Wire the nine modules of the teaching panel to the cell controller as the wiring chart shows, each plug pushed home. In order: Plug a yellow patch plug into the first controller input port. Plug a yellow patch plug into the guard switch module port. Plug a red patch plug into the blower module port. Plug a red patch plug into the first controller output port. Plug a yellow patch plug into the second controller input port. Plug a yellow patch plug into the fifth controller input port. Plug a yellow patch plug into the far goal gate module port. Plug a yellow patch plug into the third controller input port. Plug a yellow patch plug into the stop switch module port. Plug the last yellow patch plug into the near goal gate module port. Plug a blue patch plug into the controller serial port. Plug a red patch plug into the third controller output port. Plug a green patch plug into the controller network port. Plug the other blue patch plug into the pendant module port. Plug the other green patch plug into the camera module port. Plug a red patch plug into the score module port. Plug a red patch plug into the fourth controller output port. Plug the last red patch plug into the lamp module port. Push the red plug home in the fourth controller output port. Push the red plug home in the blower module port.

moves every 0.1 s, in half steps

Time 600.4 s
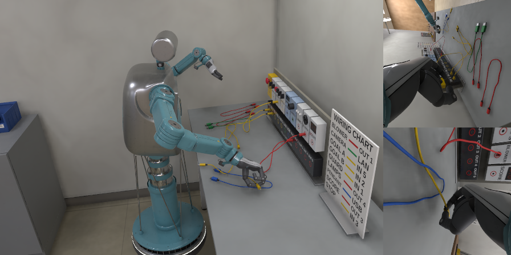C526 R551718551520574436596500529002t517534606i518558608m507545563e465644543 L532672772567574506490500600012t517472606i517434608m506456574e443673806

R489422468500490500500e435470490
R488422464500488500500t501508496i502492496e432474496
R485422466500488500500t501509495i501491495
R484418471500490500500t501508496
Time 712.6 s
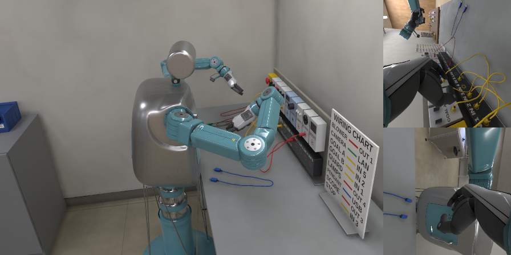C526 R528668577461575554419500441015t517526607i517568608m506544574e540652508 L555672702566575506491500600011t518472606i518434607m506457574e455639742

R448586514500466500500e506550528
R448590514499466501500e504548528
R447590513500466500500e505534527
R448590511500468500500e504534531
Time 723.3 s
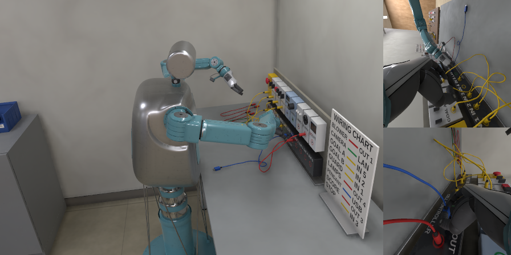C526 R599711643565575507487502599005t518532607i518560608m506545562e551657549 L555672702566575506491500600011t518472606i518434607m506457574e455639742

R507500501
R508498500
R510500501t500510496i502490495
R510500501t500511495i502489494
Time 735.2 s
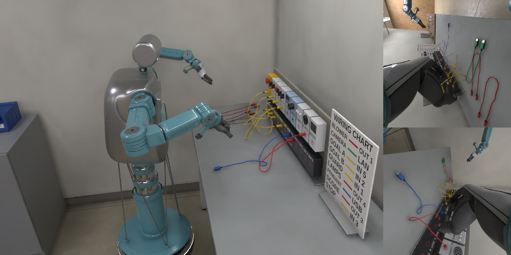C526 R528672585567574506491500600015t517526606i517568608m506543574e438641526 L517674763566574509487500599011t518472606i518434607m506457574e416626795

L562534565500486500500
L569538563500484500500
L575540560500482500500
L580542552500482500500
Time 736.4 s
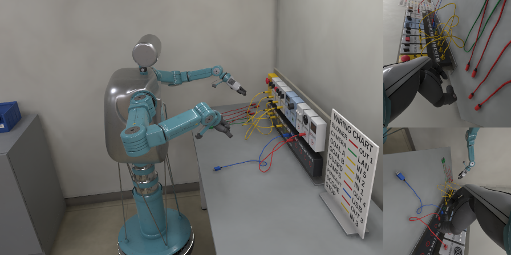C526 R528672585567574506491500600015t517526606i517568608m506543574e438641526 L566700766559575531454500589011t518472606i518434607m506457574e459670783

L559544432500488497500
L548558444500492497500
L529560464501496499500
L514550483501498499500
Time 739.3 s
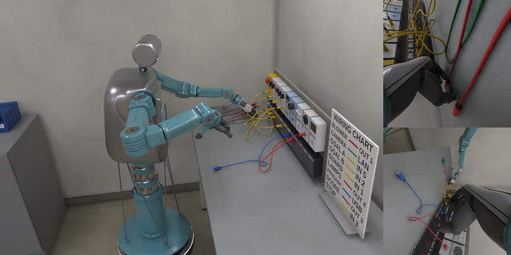C526 R528672585567574506491500600015t517526606i517568608m506543574e438641526 L578729750557574535448500586006t517468606i518438607m506457574e470682765

Li501505500
hold
L499504501t500498500i500505500
Lt501499499i500502499
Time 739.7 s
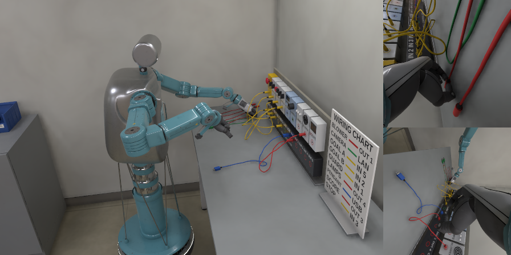C526 R528672585567574506491500600015t517526606i517568608m506543574e438641526 L578729750558574535448500586003t517467606i518441608m506457574e470682765

Lt501493496i501507496m500500498
Lt502487492i503512492m500500497
Lt502486493i503513492m500500497
Lt502485493i502515492m500500497
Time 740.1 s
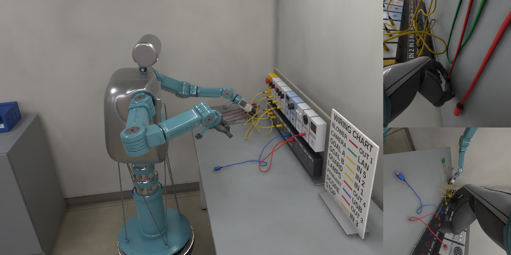C526 R528672585567574506491500600015t517526606i517568608m506543574e438641526 L578728750558574535448501585000t518465605i522442607m506457571e470682765

Lm500500497
Li503515491m500500497
Lt502485492m500500497
hold
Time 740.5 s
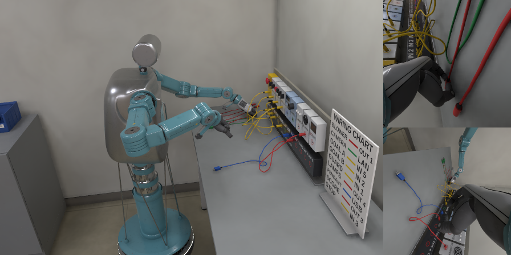C526 R528672585567574506491500600015t517526606i517568608m506543574e438641526 L578729750558574535448500586001t518465606i519442608m506457568e470682765

Lm500500497
hold
hold
L499490501m500499498
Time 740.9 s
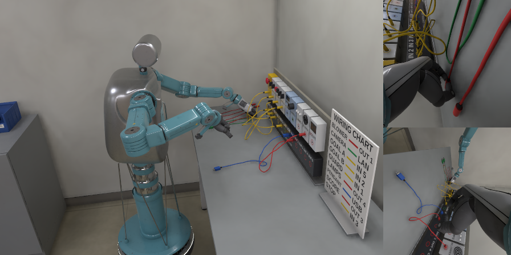C526 R528672585567574506491500600015t517526606i517568608m506543574e438641526 L578728750557574535448500586001t518465606i519442608m506457565e470682765

L496474502
L490448499500504500500t501487493i502514492
L479434496500508500500t500491495i501510494m500499498
L467430497500512500500t501493497i501508496
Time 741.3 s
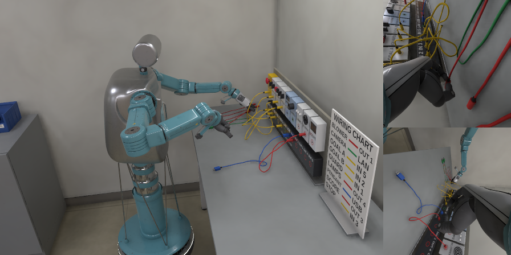C526 R528672585567574506491500600015t517526606i517568608m506543574e438641526 L575717749559574533451500587002t518466606i518442608m506455562e468680770

L456432494499516501500t501492495i501509494m500499499
L450434494499516501500t501490494i502511493
L449434493500518500500t501488493i502512492m500500501
L447436491500518500500t501486493i503513492
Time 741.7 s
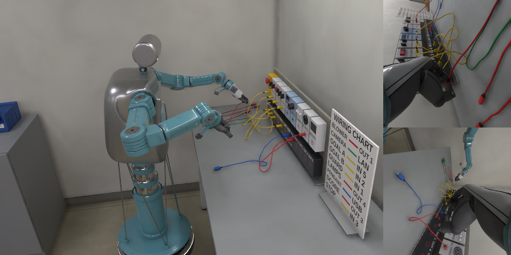C526 R528672585567574506491500600015t517526606i517568608m506543574e438641526 L564703748562574525463500593002t518466606i518442608m506455562e461674779

L447436491499518501500t501485492i503515491
L446438487499518501500
L447436483500518500500t501484491i503516490
L446440479500518500500
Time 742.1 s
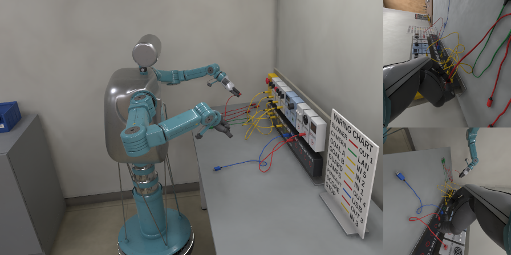C526 R528672585567574506491500600015t517526606i517568608m506543574e438641526 L553689744565574517475500597002t518466606i520443608m506455563e455668785

L446440476499516501500
L444444472499516501500
L444446469500516500500
L444448466500516500500
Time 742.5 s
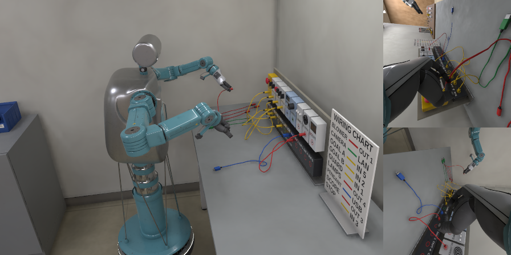C526 R528672585567574506491500600015t517526606i517568608m506543574e438641526 L541677738567574510486500599002t517466606i520443608m506455563e449662790

L445448465499514501500
L445450465499514501500
L445450465500516500500
L444448463500516500500
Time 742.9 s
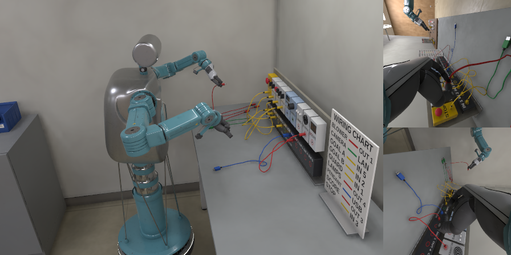C526 R528672585567574506491500600015t517526606i517568608m506543574e438641526 L529666730567574502497500600002t517466606i520443608m506455563e447657792

L445446465499514501500
L448444467499514501500
L453440469499516501500
L460434470500516500500
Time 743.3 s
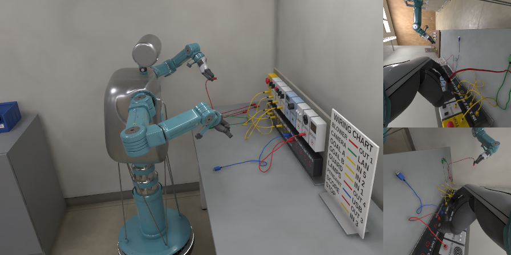C526 R528672585567574506491500600015t517526606i517568608m506543574e438641526 L518654723567574495508500600002t517466606i520443608m506455563e447653793

L467430474500514500500e531476494
L474424481500514500500t503486493i502515490e541474489
L480422484499514501500t502490496i501511493m500500499e549474483
L486420486499512501500t502493497i501508495
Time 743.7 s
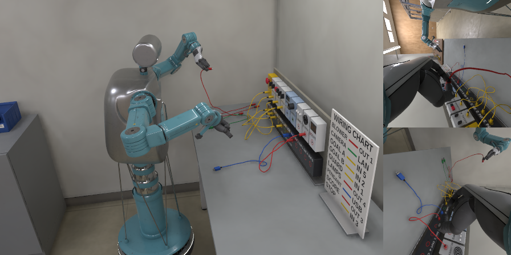C526 R528672585567574506491500600015t517526606i517568608m506543574e438642526 L512637718566574488518500598002t518466607i519443608m506455562e456648790

L490418490500512500500i501508495
L493416490500512500500
L493418490500510500500m500500501
L493418490500510500500
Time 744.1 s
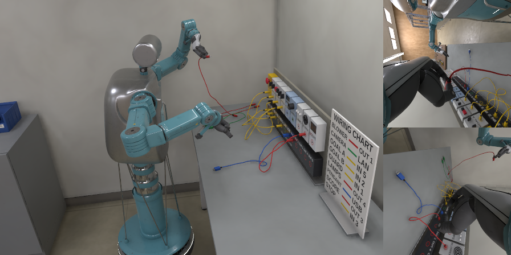C526 R528672585567574506491500600015t517526606i517568608m506543574e438642526 L510620716565574483526500597002t519466607i518443608m506455562e467640784

L493418490500512500500
L493418490500512500500t500491496
L494418492500510500500t500490495i502510494
L491418492500510500500t500488494i502511493
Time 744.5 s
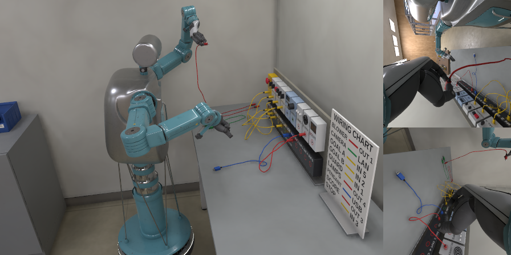C526 R528672585567574506491500600015t517526606i517568608m506543574e438642526 L509602714562575477534500594002t518466607i518443608m506455563e475628777

L491422492500510500500t501486493i503513492
L496438493499508499500t501485492i503514491
L497456494499506499500t501483491i503516490
L499476499t501485492i503514491
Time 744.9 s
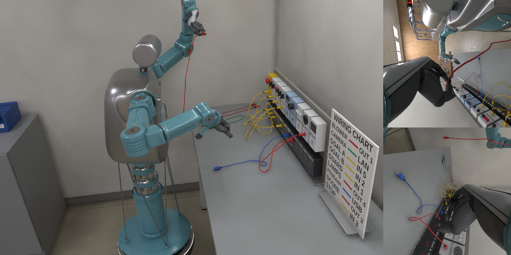C526 R528672585567574506491500600015t517526606i517568608m506543574e438642526 L507590713561574473540501592002t518466607i519443608m506455563e478617770

Lt500489494i502511493m500500499
L500500500t500493497i501508495
hold
hold
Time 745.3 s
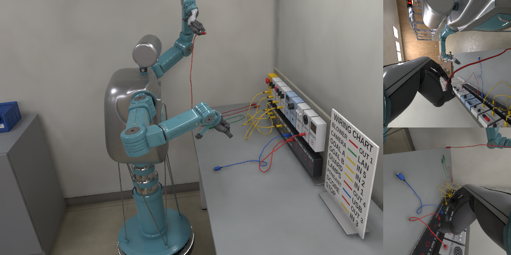C526 R528672585567574506491500600015t517526606i517568608m506543574e438642526 L507589713561574473540501592002t518466607i519443608m506455562e478616769

Lt500493496m500500501
hold
hold
hold
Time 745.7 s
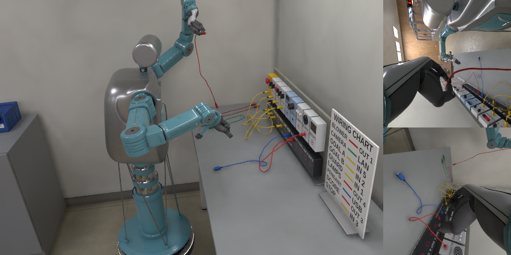C526 R528672585567574506491500600015t517526606i517568608m506543574e438642526 L508589713561574473540501592002t518466607i519443608m506455563e478616769

hold
hold
hold
hold
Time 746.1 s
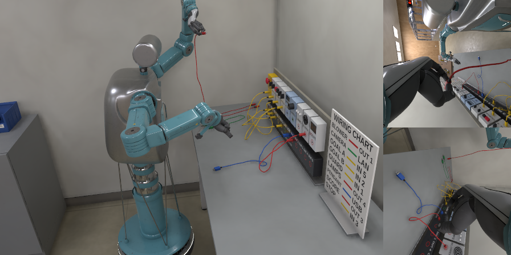C526 R528672585567574506491500600015t517526606i517568608m506543574e438642526 L508589713561574473540501592002t518466607i519443608m506455563e478616769

hold
hold
hold
hold
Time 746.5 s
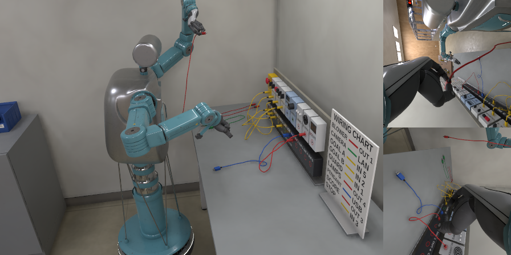C526 R528672585567574506491500600015t517526606i517568608m506543574e438642526 L507589713561574473540501592002t518466607i519443608m506455563e478616769

hold
hold
hold
hold
